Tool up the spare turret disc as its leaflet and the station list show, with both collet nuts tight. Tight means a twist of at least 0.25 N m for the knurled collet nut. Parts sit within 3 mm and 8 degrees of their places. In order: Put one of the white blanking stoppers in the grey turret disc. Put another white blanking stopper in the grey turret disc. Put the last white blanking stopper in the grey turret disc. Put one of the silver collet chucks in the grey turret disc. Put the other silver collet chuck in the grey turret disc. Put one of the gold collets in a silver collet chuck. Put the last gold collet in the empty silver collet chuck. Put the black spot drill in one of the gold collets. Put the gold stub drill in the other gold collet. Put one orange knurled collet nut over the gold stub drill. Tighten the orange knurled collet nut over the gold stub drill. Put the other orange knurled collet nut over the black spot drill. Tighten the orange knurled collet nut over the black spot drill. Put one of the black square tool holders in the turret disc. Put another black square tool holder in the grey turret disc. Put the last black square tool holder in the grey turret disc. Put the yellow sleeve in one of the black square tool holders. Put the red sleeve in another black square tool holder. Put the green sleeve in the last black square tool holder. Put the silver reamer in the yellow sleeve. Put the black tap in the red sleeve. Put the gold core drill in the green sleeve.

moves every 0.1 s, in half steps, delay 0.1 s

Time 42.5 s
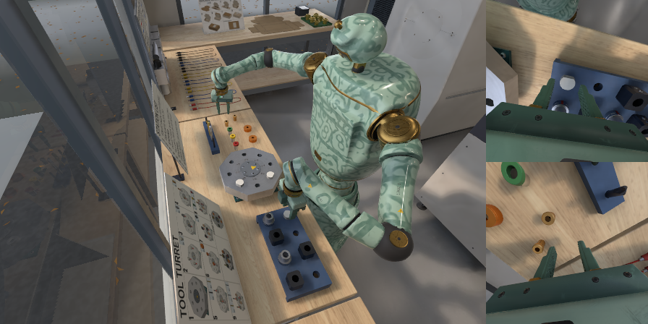C547 R469695529500600500400500506042e532633563 L538688366500600500528500404047e589643316

hold
L500512500
L498526500500500502500e506524508
L500530500
L500526498
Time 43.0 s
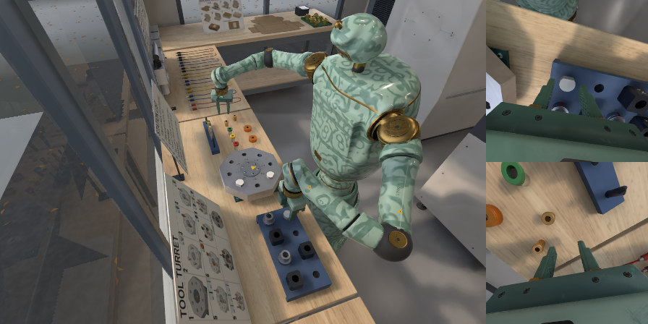C547 R469695529500600500400500506042e532633563 L537691366500600500528500404047e590645317

L500516500
hold
L502500500
hold
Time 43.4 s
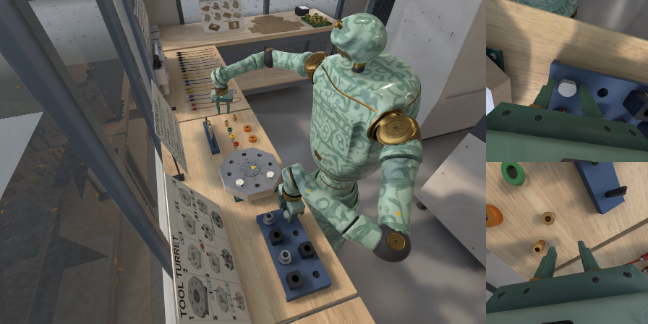C547 R469695529500600500400500506042e532633563 L537695366500600500528500404047e591648317

hold
hold
L500498500500500500460
L500498500500500500460
L502498500500500500460
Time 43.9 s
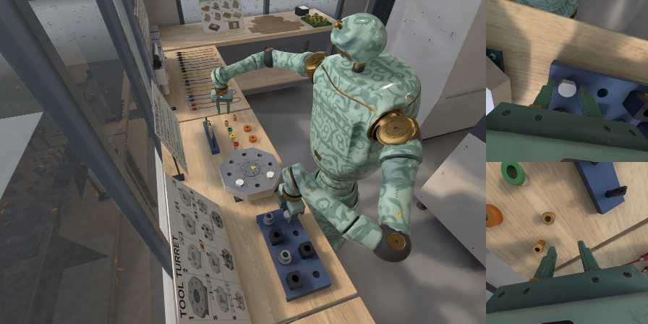C547 R469695529500600500400500506042e532633563 L537695366500600500528500404043e591648317

L502500500500500500490
L500486500500500500490
L500460500500500500490
L495434511500494500500
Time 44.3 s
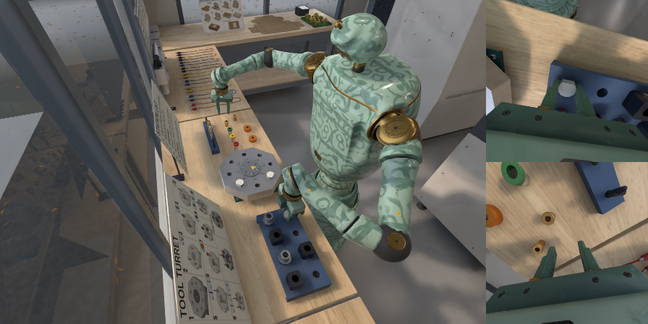C547 R469695529500600500400500506042e532633563 L537694366500600500528500404031e591647317

L485416531500482500500
L471422557500468498500
L457444581500452498500
L447466597500442500500
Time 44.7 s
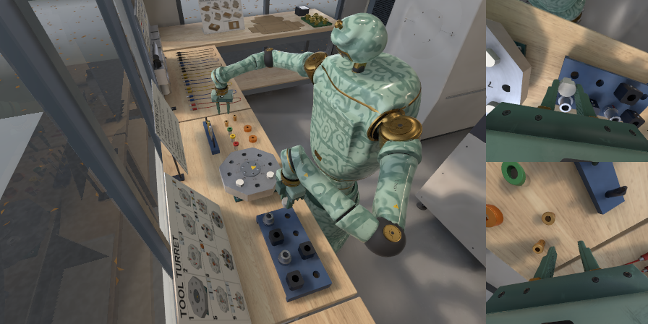C547 R469695529500600500400500506042e532633563 L534679372500600500540500409031e581637318

L444480604500438500500
L444488604502436500500e409478576
L444492604502436502500
L446494605502436502500
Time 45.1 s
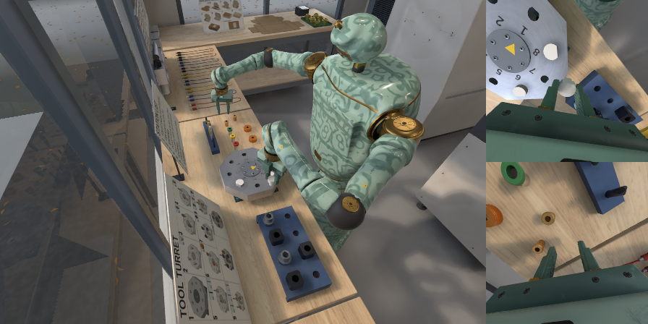C547 R469695529500600500400500506042e532633563 L522674393501600499576499435031e559629332

L443494606502436502500
L443494606502436502500
L443494606502436502500
L444498604502436502500e460486606
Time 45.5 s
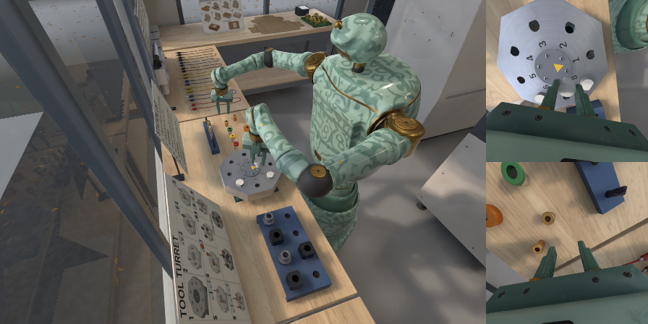C547 R469695529500600500400500506042e532633563 L510672415501600499597499477031e544623352

L446506603502438502500
L456520584502450502500
L471534557501466504500
L485534529503482503500
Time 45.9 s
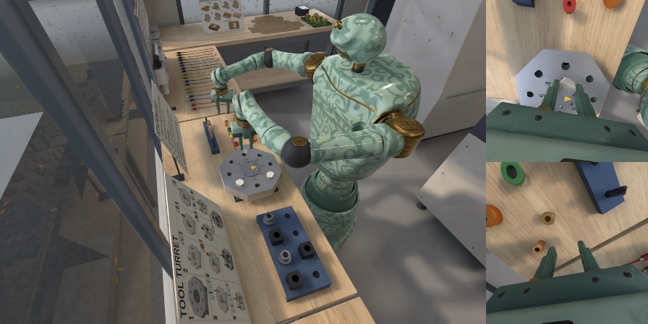C547 R469695529500600500400500506042e532633563 L499674436501600498598499520031e537620375

L493518511
L498506500502498500500
L500500498
hold
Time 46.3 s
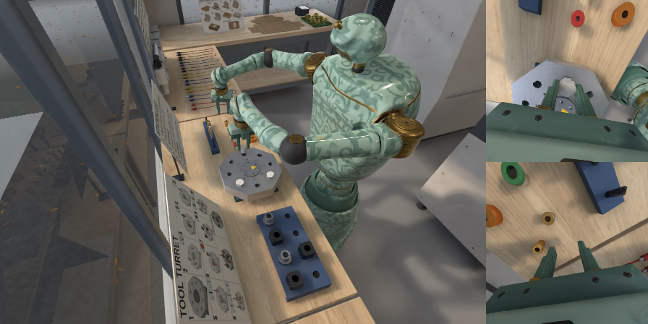C547 R469695529500600500400500506042e532633563 L497678440500600500596500528031e537623379

L502502498
L503510495
L501516494
L501516496
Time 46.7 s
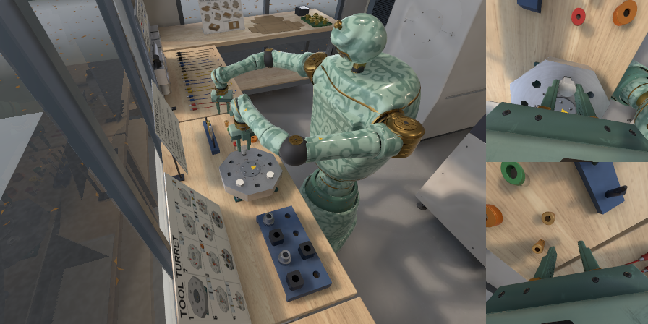C547 R469695529500600500400500506042e532633563 L497680439500600500596500528031e537624378

L502518500
L502522500
L500526498
L500522498
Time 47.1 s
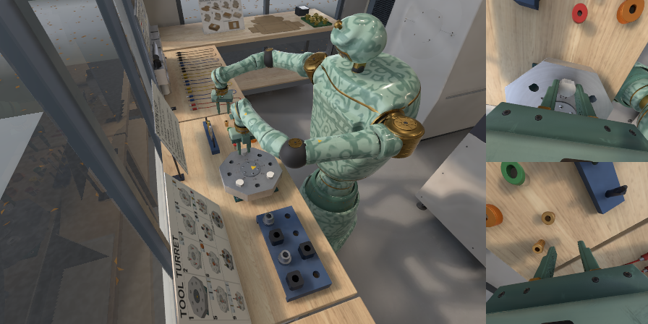C547 R469695529500600500400500506042e532633563 L497684439500600500596500528031e537626378

L500516498
L500508498
hold
hold
L500504498500500500514
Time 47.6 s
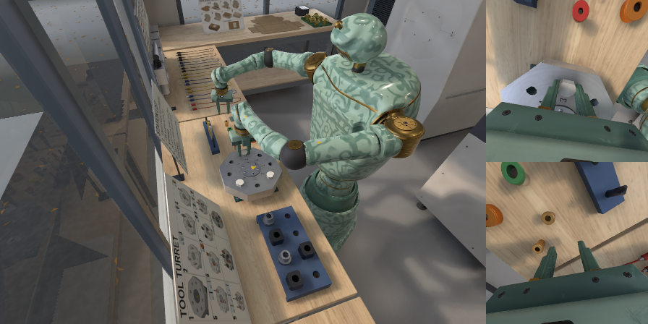C547 R469695529500600500400500506042e532633563 L497687439500600500596500528031e537628378

hold
R500498500
hold
L503490497
L504466491
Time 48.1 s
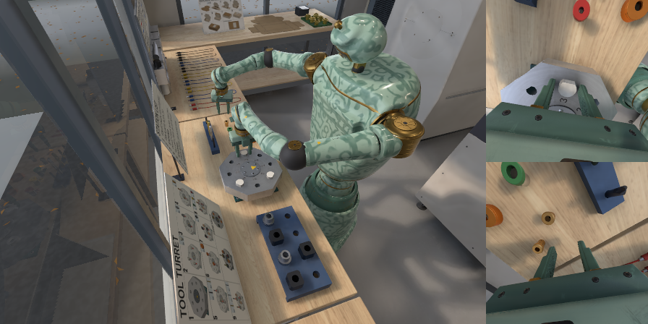C547 R469695529500600500400500506042e532633563 L497687439500600500596500528045e537629378

L509454467
L522462429
L529476400
L532488386
